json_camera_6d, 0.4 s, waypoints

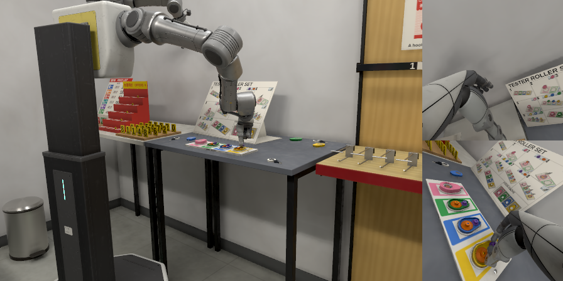R 135 20 1512, -5 98 21, 19 -19 96, 3, tips 18 38 123, 18 65 124, 7 49 68, -11 47 60. L -117 -525 1896, 2 98 19, -51 18 -84, 104, tips 9 10 133, 25 -112 135, 7 -113 135, -11 -113 131. Base. Camera 1196, -3 -98 -19
{"right": {"position": [0.135, 0.020, 1.512], "rotation": [-0.980, -0.083, 0.178, 0.191, -0.195, 0.962], "gripper": 0.003, "thumb": [0.018, 0.038, 0.123], "index": [0.018, 0.065, 0.124], "middle": [0.007, 0.049, 0.068], "ring": [-0.011, 0.047, 0.060]}, "left": {"position": [-0.117, -0.525, 1.896], "rotation": [0.859, 0.078, -0.506, -0.511, 0.178, -0.841], "gripper": 0.104, "thumb": [0.009, 0.010, 0.133], "index": [0.025, -0.112, 0.135], "middle": [0.007, -0.113, 0.135], "ring": [-0.011, -0.113, 0.131]}, "base": [0.000, 0.000, 0.000]}

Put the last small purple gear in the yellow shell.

{"right": {"position": [0.134, 0.022, 1.513], "rotation": [-0.980, -0.084, 0.178, 0.191, -0.195, 0.962], "gripper": 0.000, "thumb": [0.018, 0.047, 0.119], "index": [0.020, 0.056, 0.120], "middle": [0.007, 0.049, 0.068], "ring": [-0.011, 0.047, 0.060]}, "left": {"position": [-0.117, -0.525, 1.896], "rotation": [0.859, 0.078, -0.506, -0.511, 0.179, -0.841], "gripper": 0.104, "thumb": [0.009, 0.010, 0.133], "index": [0.025, -0.112, 0.135], "middle": [0.007, -0.113, 0.135], "ring": [-0.011, -0.113, 0.131]}, "base": [0.000, 0.000, 0.000]}
